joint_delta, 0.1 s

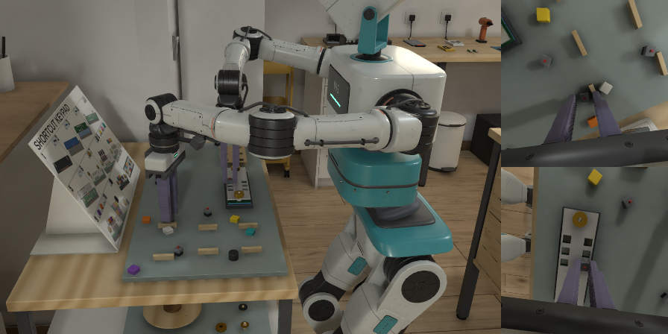R joints 101 20 -99 103 -81 83 -9, 407 -37 56, 0 0 -100, 100 0 0, 15. L joints 95 20 -99 69 -83 86 -149, 558 114 40, 0 0 -100, 31 95 0, 31. Torso joints 329. Base. Camera 460 1184 653, -8 -90 -42, -100 8 1

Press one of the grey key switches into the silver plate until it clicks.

R491499493498493492499494 L497497500493500499496500 B500500500
